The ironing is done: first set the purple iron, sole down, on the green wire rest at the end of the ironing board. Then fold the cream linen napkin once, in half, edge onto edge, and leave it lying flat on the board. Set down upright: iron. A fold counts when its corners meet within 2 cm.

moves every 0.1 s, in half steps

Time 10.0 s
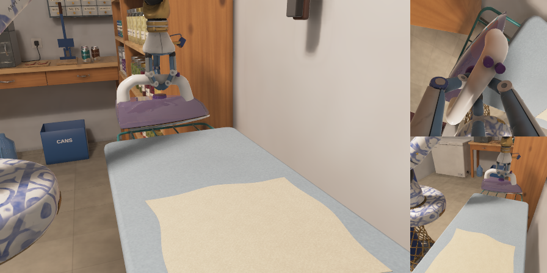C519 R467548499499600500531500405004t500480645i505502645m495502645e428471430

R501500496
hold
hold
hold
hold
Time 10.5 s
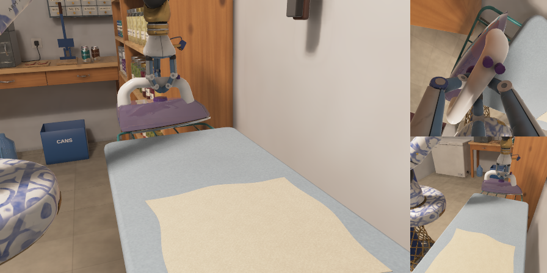C519 R467550499500600500532500405004t500480645i505502645m495502645e428471430

R498490496
hold
hold
hold
hold
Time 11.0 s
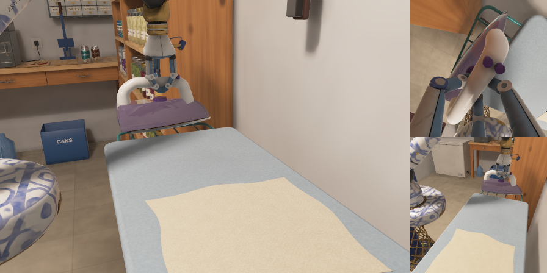C519 R467549499500600500532500405004t500480645i505502645m495502645e428471430

R499494502
R496496505
R495498506
R496500505
R497502500
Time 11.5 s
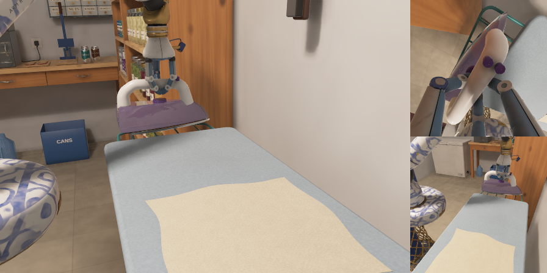C519 R467551500500600500532500405004t500480645i505502645m495502645e428472431

R498502499
R498502499501500498500
R498502499
R498502499
R500502497
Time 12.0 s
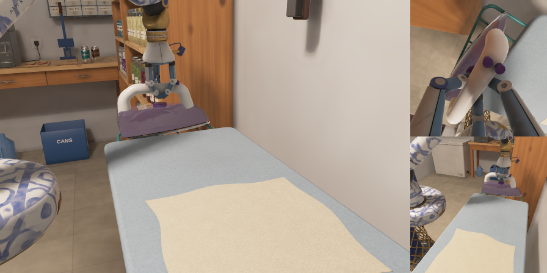C519 R467554500500600500532500405004t500480645i505502645m495502645e428472431

R500502497
R498502499
R500502500
R498502499
R498504499
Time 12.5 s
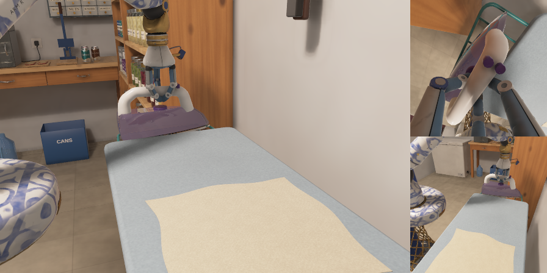C519 R467556500500600500532500405004t500480645i505502645m495502645e428473432

R498508499
R500492500
hold
hold
hold
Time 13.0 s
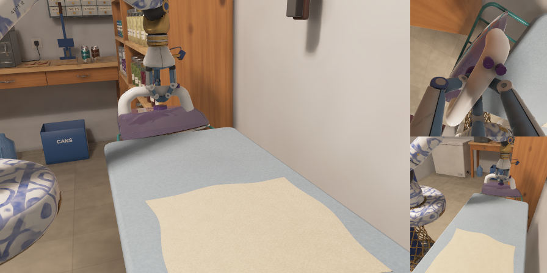C519 R467557500500600500532500405003t500482644i505501644m495501644e429473432

hold
hold
hold
R498496499
R497500498
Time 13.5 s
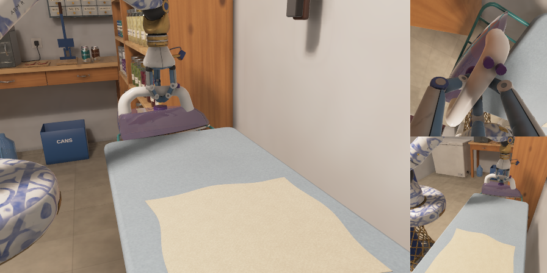C519 R467557500500600500532500405003t500482644i505501645m495501644e429473432

R497504498
R498508499
R498492499
hold
hold
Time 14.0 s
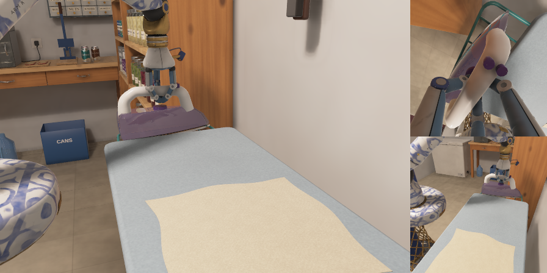C519 R467558500500600500532500405001t500484643i505500644m495499644e428473432

hold
hold
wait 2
R501494498
R501500498
R501504498
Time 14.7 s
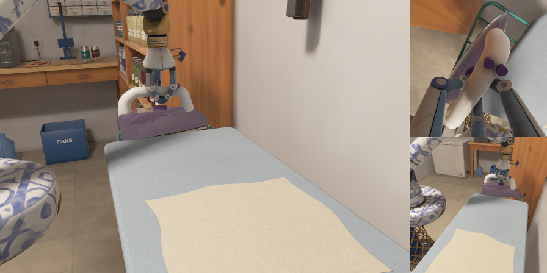C519 R467558500500600500532500405001t500484643i505500644m495499644e429473432

R498492499
hold
hold
hold
R500492500
hold
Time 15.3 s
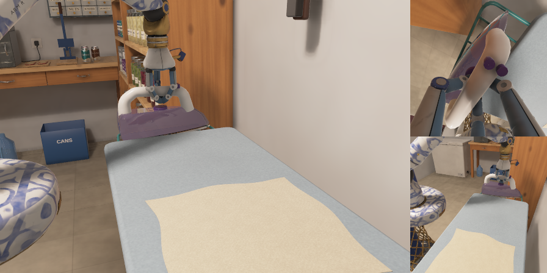C519 R467558500500600500532500405001t500484643i505500644m495499644e429473432

hold
R498494499
R498496499
R498498499499498502500
hold
R500496500500500500500
hold
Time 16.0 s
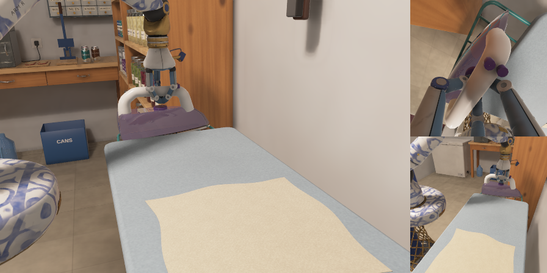C519 R467558500500600500532500405001t500484643i505500644m495499644e429474432

Rt500516492i474488479m526488479
R500498500t500511496i479491486m521491486
R500508500t500509497i483493489m517493489
Rt500503499i490497494m510498494
Rt500488502i510509500m490509500
Rt500477504i525517502m475518502
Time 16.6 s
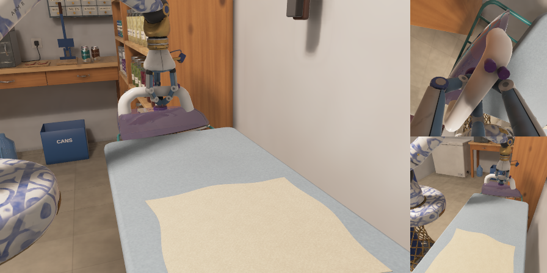C519 R467559500500600500532500405012t500478644i509504644m491504644e429474432

Rt500476503i530520502m470520502
Ri523514502
Rt500493500m489507500
hold
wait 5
R499500502
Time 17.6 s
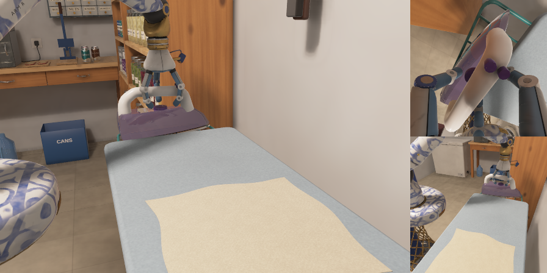C519 R467559500500600500532500405068t500458646i536521647m464521646e429474432

hold
hold
hold
R501478498
R500454500
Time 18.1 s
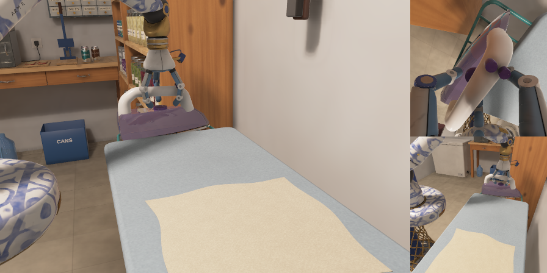C519 R467558500500600500532500405068t500458646i536521647m464521646e429474432

R500430500
R501420496t500497500i503501499m497501500
R511422475t500492500i507504499m492504500
R519438450t500487500i512507500m488507500
R528464421t500484500i514508500m485509500
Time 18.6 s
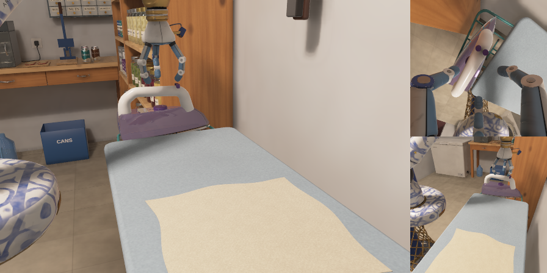C519 R469539495500600500532500405083t500450647i543525646m457525646e427467426

R535488404500502500500t500487500i512507500m488507500
R538498394
R538500394
R539504392497502500500
R539510392
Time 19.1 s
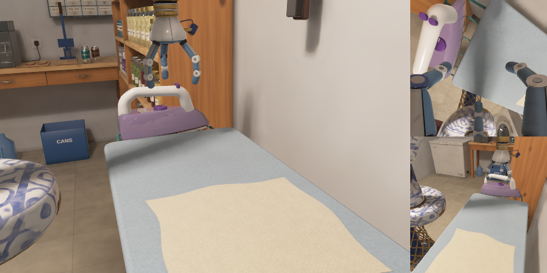C519 R478538468500600501531501405110t500437647i554531646m446531646e425456410

R538516394500502500500
R537520396
R536526397500502500500
R536534400502502501500
R536540400502502501500
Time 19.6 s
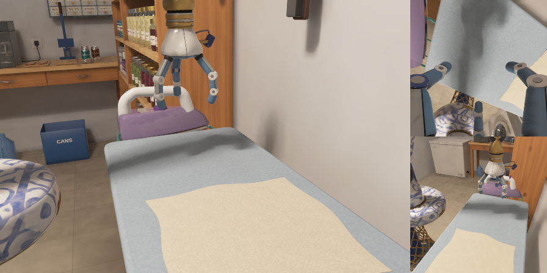C519 R488545440500600502529502404110t500437647i555532646m446531646e425452399

R536544400502502501500
R535546404502502501500
R535548404503502500500
R534550403
R534548403503500500500e536514464
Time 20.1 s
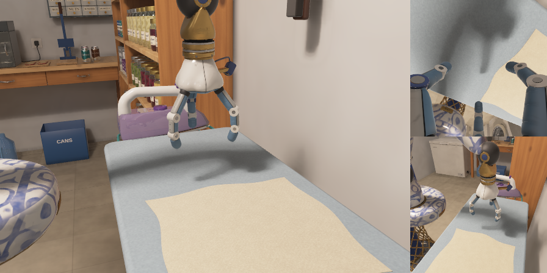C519 R497557414499600505528505404110t500437647i555532646m446531646e431454392

R533546408502500501500
R531544414502502501500
R522534437
R513520458501502498500
R507508478
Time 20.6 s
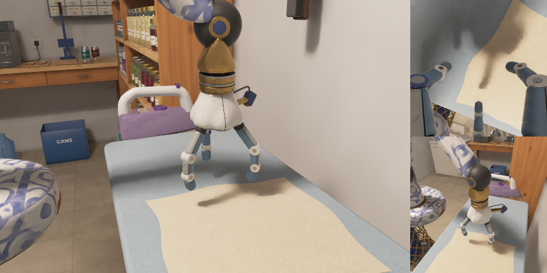C519 R504567395498600507527507404110t500437647i555532646m446531646e440458384

R503502492500500500500
hold
hold
R500514500
R499530502500498500500
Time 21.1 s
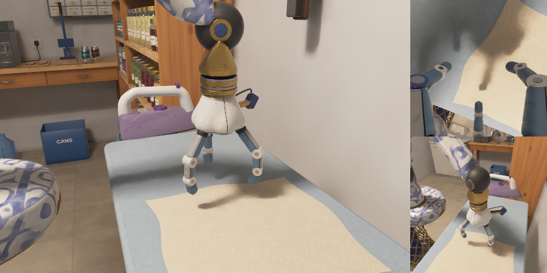C519 R504569394498600507527507404110t500437647i555532646m446531646e441459384

R500534503
R502528501
R500516500
hold
hold
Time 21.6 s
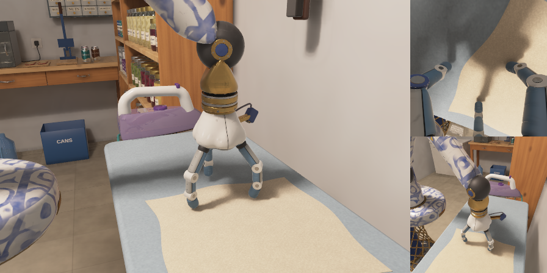C519 R504575394498600507528507404110t500437647i555532646m446531646e444461384

hold
R500502500
R500504500
R500506500
R500506500
R498506499
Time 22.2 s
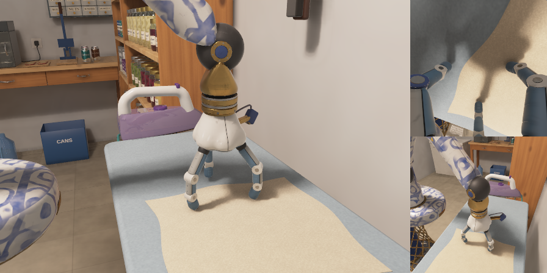C519 R504575394498600507528507404110t500437647i554531646m446531646e444461384

R498506499500498500500
hold
R499506502
hold
Ri500500501
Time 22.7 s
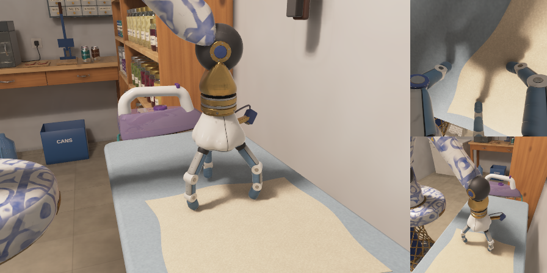C519 R504576394498600506529506404110t500437647i555532646m446531646e444461385

R500506500
R494506508m499501501
R483506520502496501500
R474504533502492501500i499498500m499500501
R465504541503490500500m498497501
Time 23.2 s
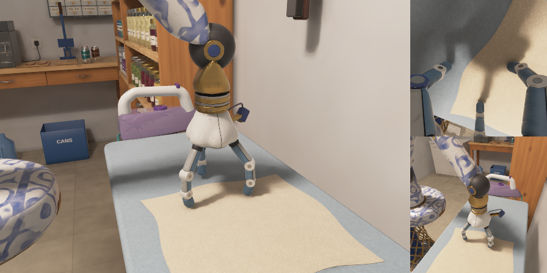C519 R501575399498600505532506406112t500437647i555533647m446536646e442460386

R464504543503490500500i498497500
R463502544503490502500i499499500m499494501
R465502544503492502500m500493501
R464502543503492500500i501500500m501493500
R464502543503490500500i500499500m501495500
